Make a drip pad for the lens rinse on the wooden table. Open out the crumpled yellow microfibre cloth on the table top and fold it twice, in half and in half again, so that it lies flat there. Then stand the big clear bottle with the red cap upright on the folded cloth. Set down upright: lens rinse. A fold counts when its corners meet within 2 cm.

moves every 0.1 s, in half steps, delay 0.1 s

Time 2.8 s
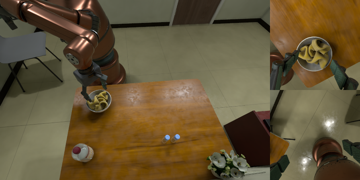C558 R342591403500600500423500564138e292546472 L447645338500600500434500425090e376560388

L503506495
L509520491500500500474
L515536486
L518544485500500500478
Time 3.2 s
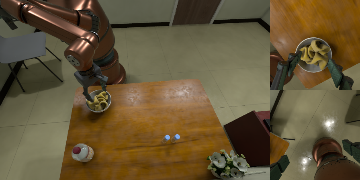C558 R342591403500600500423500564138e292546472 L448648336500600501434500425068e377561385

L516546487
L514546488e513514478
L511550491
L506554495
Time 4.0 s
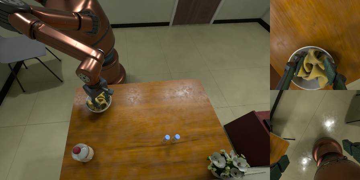C558 R342591403500600500423500564138e292546472 L451665334500600501434500425055e380569378

hold
hold
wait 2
L500500500498500499460
L500500500498500499460
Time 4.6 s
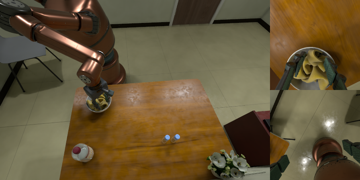C558 R342591403500600500423500564138e292546472 L451666333500600500434500425055e380569377

L499500502500500500460
L500498503500500500460
L502498501500500500490
L502498501500500500490
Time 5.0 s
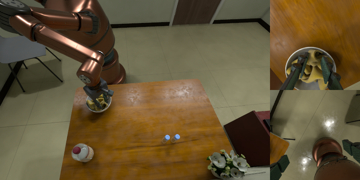C558 R342591403500600500423500564138e292546472 L451666333500600500434500425032e379569377

L500500500500500500490
L500500500500500500490
L500500500500500500490
L500498500500500500490
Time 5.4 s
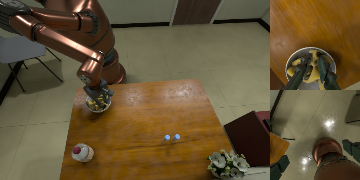C558 R342591403500600500423500564138e292546472 L451666333500600500434500425020e379569377

L499498502500500500490
L500498503500500500493
L499500502500500500495
hold
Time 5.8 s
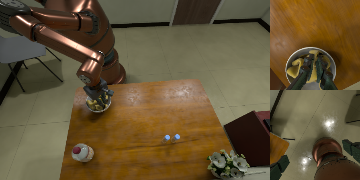C558 R342591403500600500423500564138e292546472 L451666334500600500434500425008e379569377

L500500500
hold
hold
L502498501500500500490
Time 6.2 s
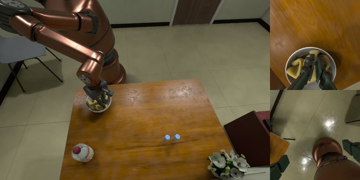C558 R342591403500600500423500564138e292546472 L451666333500600500434500425006e379569377

hold
hold
L500494500
L504474501e507482507
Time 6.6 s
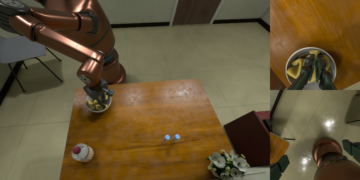C558 R342591403500600500423500564138e292546472 L452666334500600500434500425005e379569377

L509446501
L516412502500498500500
L520388502500496500500e515460520
L523374502500494500500e518456523
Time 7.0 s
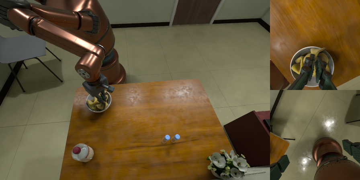C558 R342591403500600500423500564138e292546472 L454653334500600500435500424005e381564380

L526370501502494501500e524454522
L535372503502494501500e527462514
L546378501502494501500e530486492
L563386501500494500500e540492482
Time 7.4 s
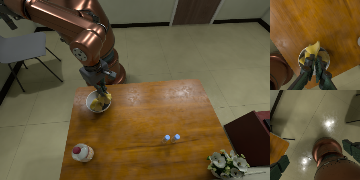C558 R342591403500600500423500564138e292546472 L458634334500600500437500422005e384558383

L578396501500494497500e553486481
L594408503496492495500e566474486
L605422503493492493500e573470490
L617438504491492491500e573490476
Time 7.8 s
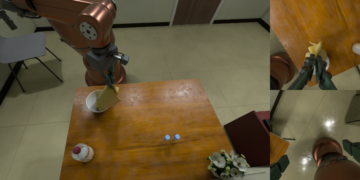C558 R342591403500600500423500564138e292546472 L472616334501600499440500420005e392555381

L623450503490492490500e577506464
L626458501490492490500
L627462504491492491500
L629464505491494491500
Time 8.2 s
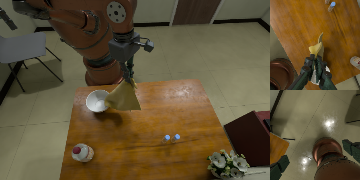C558 R342591403500600500423500564138e292546472 L495606334507600493444498417005e410554375

L629464505491494491500
L630466504490492490500
L628466502490492490500e600512487
L630466504490492490500e605516491
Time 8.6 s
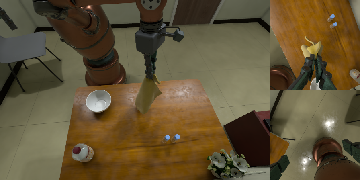C558 R342591403500600500423500564138e292546472 L518600335511599488447496415005e428553373

L625466503490492490500
L611470502491494491500
L591474503492494494500e580514508
L557482503e552514503
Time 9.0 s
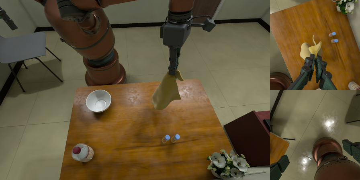C558 R342591403500600500423500564138e292546472 L538595335516598484449494414005e446556374

hold
hold
hold
hold
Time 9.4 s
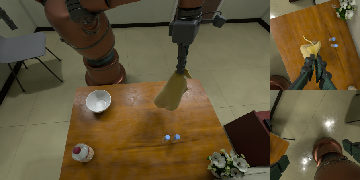C558 R342591403500600500423500564138e292546472 L541594335517597483450494414005e449557374

hold
hold
hold
L500498503
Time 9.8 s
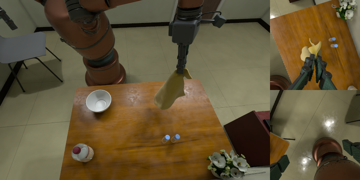C558 R342591403500600500423500564138e292546472 L541594335517597483450494414005e449557374

hold
hold
L489520505503498502500
L479542509505498506500
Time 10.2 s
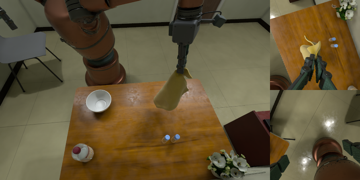C558 R342591403500600500423500564138e292546472 L541595336517597484450494413005e449557373

L468566511510498510500
L464576513511500512500
L461582517512500514500
L460584518512500514500
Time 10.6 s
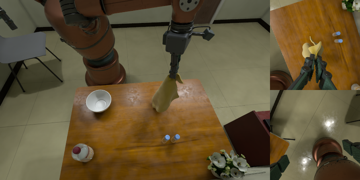C558 R342591403500600500423500564138e292546472 L535607338511599490451496413005e444560370

L458584517514498515500
L457584516514498512500e482516485
L458582517514500512500
L456580518510500510500
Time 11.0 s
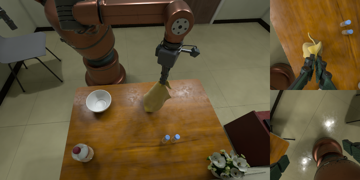C558 R342591403500600500423500564138e292546472 L528622340503600497451499413005e440563367

L452578520
L451576521
L448576522
L447574524e449500496
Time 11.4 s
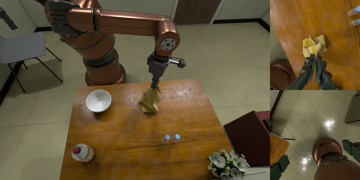C558 R342591403500600500423500564138e292546472 L520636344500600500451500413005e432565365

L447574524e451502497
L447574524
L447574524
L446574521
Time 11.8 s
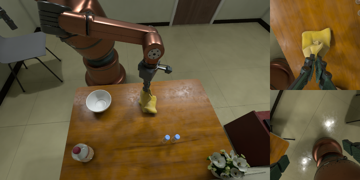C558 R342591403500600500423500564138e292546472 L510649347500600500451500413005e424566364

L447574524
L447574524e467508499
L447574524e467504501
L448574522
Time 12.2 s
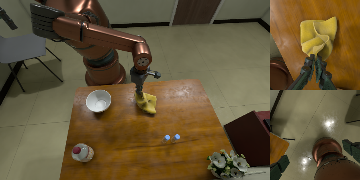C558 R342591403500600500423500564138e292546472 L501662351500600500451500413005e417567364

L448572522
L448572522
L451568521
L456560520
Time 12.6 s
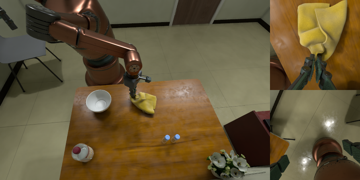C558 R342591403500600500423500564138e292546472 L492675355500600500451500413005e412569364

L471538514
L485518507
hold
hold
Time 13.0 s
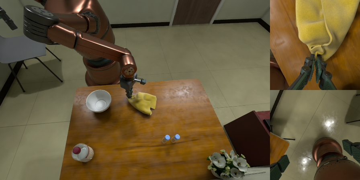C558 R342591403500600500423500564138e292546472 L489680356501600500451500413005e410570364

hold
L499500502502500501521
hold
L500500500500500500500
hold
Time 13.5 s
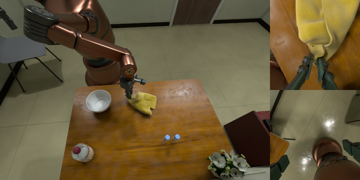C558 R342591403500600500423500564138e292546472 L489680356500600500451500413018e411570364

hold
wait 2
L500498500
L500484500500500500504e498490506
L500458500e491480513
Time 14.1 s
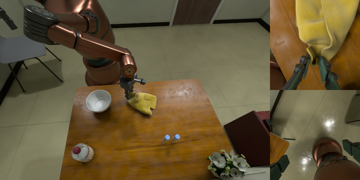C558 R342591403500600500423500564138e292546472 L489680356500600500451500413026e410570364

L502434501500500500511
L505420503500502500500
L508424503500506500520
L512436504500510500500
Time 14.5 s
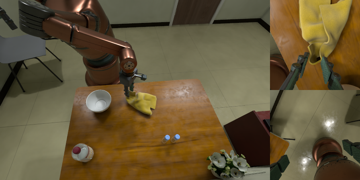C558 R342591403500600500423500564138e292546472 L489667356501600500450500413041e407565367

L514444505502514501530
L515450506502516501500
L517450504502516501531e512476514
L517452504500516500500
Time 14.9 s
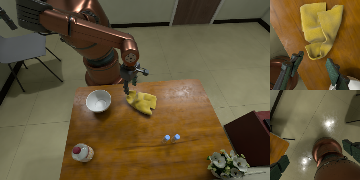C558 R342591403500600500423500564138e292546472 L492658357500600500443500418074e408562369

L518452505500516500530
L518452505500518500500
L519452504500518500528
L518452505500516500500
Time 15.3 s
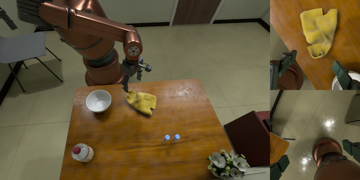C558 R342591403500600500423500564138e292546472 L495650358500600500434500425110e410558371

L514462505500512500500
L509476504500508500500
hold
hold
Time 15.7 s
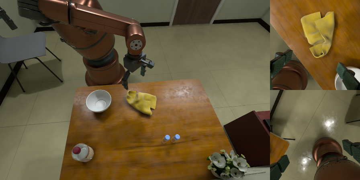C558 R342591403500600500423500564138e292546472 L497645358500600500430500429120e411557372

hold
L500516503500500500486
L501534506500502500471
L501548508500504500500e515502496
L500550510500506500463
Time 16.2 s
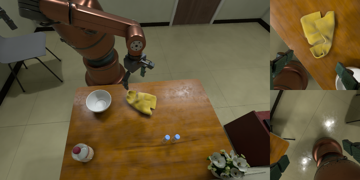C558 R342591403500600500423500564138e292546472 L497649359500600500429500429109e412558371

L500550510500506500500
L500552510500506500465
L503554510500504500500
L500554510500506500468
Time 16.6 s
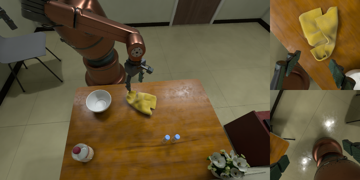C558 R342591403500600500423500564138e292546472 L497658360500600500427500432073e415559370

L500550510
L500550510498506499478e521504495
L501552508e523504495
L501552506e523504495
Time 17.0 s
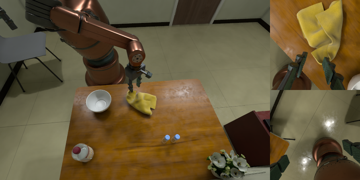C558 R342591403500600500423500564138e292546472 L497666362500600500425500434042e417560369

L499554504500502500500
L500554503
L502552501
L502548501
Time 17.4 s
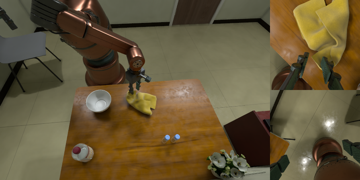C558 R342591403500600500423500564138e292546472 L497676362500600500424500435038e423562367

L499532502
hold
hold
hold
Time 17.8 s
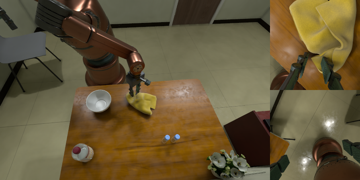C558 R342591403500600500423500564138e292546472 L497682362500600500424500435038e425563366

L500504500
hold
L500504500500500500462
hold
hold
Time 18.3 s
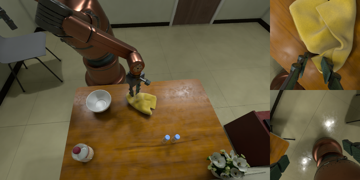C558 R342591403500600500423500564138e292546472 L497682362500600500424500435035e425563366

hold
hold
hold
hold
